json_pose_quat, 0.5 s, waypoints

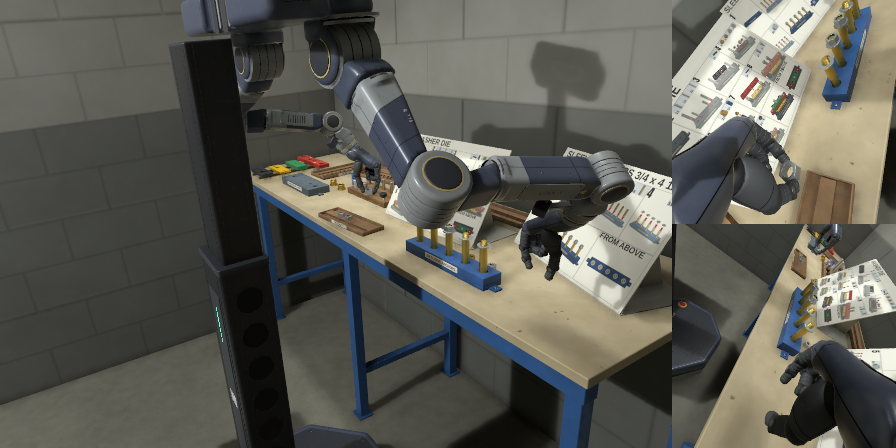R 376 -405 143, 0 -1 -100, 14 99 -1, 23, tips 16 20 124, 15 73 125, 7 43 74, -10 41 66, -21 39 60. L 414 276 146, 0 1 -100, -73 68 1, 10, tips 15 -30 124, 15 -65 126, 7 -44 67, -10 -41 60, -21 -40 55. Base. Camera -357 -979 595, 43 83 -35, 87 -48 -8
{"right": {"position": [0.376, -0.405, 0.143], "rotation": [0.000, 0.069, 0.998, -0.003], "gripper": 0.023, "thumb": [0.016, 0.020, 0.124], "index": [0.015, 0.073, 0.125], "middle": [0.007, 0.043, 0.074], "ring": [-0.010, 0.041, 0.066], "little": [-0.021, 0.039, 0.060]}, "left": {"position": [0.414, 0.276, 0.146], "rotation": [0.000, 0.401, -0.916, -0.004], "gripper": 0.010, "thumb": [0.015, -0.030, 0.124], "index": [0.015, -0.065, 0.126], "middle": [0.007, -0.044, 0.067], "ring": [-0.010, -0.041, 0.060], "little": [-0.021, -0.040, 0.055]}, "base": [0.000, 0.000, 0.000]}

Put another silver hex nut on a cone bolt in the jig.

{"left": {"position": [0.430, 0.133, 0.171], "rotation": [-0.001, 0.548, -0.836, 0.001], "gripper": 0.000, "thumb": [0.016, -0.034, 0.123], "index": [0.016, -0.060, 0.125], "little": [-0.022, -0.041, 0.054]}}
